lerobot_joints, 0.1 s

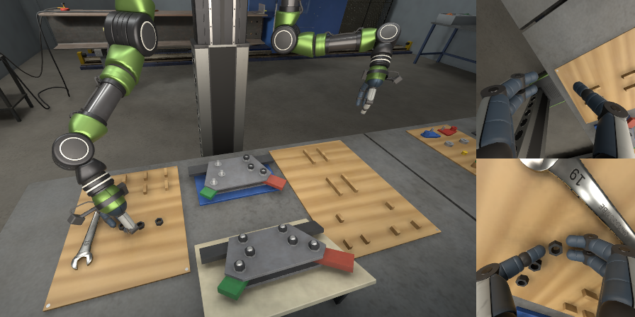R joints 31 25 40 45 -59 87, 553 -423 1, 0 0 -100, -77 -64 0, 28, tips 0 -23 129, 12 22 131, -12 23 131. L joints 52 -6 108 40 -97 101, 349 451 164, -1 0 -100, 83 -56 0, 55, tips 0 37 146, 12 -35 146, -12 -36 146. Torso joints 843. Base. Camera 969 -243 537, -74 24 -63, 28 96 4
{"right_j1.pos": 30.7, "right_j2.pos": 24.7, "right_j3.pos": 40.2, "right_j4.pos": 45.3, "right_j5.pos": -58.7, "right_j6.pos": 87.1, "right_grip.pos": 22, "right_thumb_x.pos": 0.0, "right_thumb_y.pos": -22.9, "right_thumb_z.pos": 129.1, "right_index_x.pos": 11.5, "right_index_y.pos": 22.5, "right_index_z.pos": 131.0, "right_middle_x.pos": -11.5, "right_middle_y.pos": 22.5, "right_middle_z.pos": 130.9, "left_j1.pos": 52.3, "left_j2.pos": -5.8, "left_j3.pos": 108.1, "left_j4.pos": 40.2, "left_j5.pos": -97.5, "left_j6.pos": 100.6, "left_grip.pos": 44, "left_thumb_x.pos": 0.0, "left_thumb_y.pos": 36.6, "left_thumb_z.pos": 145.7, "left_index_x.pos": 11.5, "left_index_y.pos": -35.0, "left_index_z.pos": 146.2, "left_middle_x.pos": -11.5, "left_middle_y.pos": -36.2, "left_middle_z.pos": 146.4, "t1.pos": 842.9, "forward.pos": 0.0, "left.pos": 0.0, "turn_left.pos": 0.0}

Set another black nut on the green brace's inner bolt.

{"right_j1.pos": 30.7, "right_j2.pos": 24.7, "right_j3.pos": 39.9, "right_j4.pos": 45.3, "right_j5.pos": -58.6, "right_j6.pos": 87.0, "right_grip.pos": 16, "right_thumb_x.pos": 0.0, "right_thumb_y.pos": -18.9, "right_thumb_z.pos": 130.1, "right_index_x.pos": 11.5, "right_index_y.pos": 17.5, "right_index_z.pos": 131.0, "right_middle_x.pos": -11.5, "right_middle_y.pos": 17.5, "right_middle_z.pos": 130.9, "left_j1.pos": 52.2, "left_j2.pos": -5.8, "left_j3.pos": 108.1, "left_j4.pos": 40.1, "left_j5.pos": -97.4, "left_j6.pos": 100.6, "left_grip.pos": 44, "left_thumb_x.pos": 0.0, "left_thumb_y.pos": 36.5, "left_thumb_z.pos": 145.7, "left_index_x.pos": 11.5, "left_index_y.pos": -35.3, "left_index_z.pos": 146.2, "left_middle_x.pos": -11.5, "left_middle_y.pos": -36.3, "left_middle_z.pos": 146.4, "t1.pos": 842.8, "forward.pos": 0.1, "left.pos": 0.1, "turn_left.pos": 0.0}
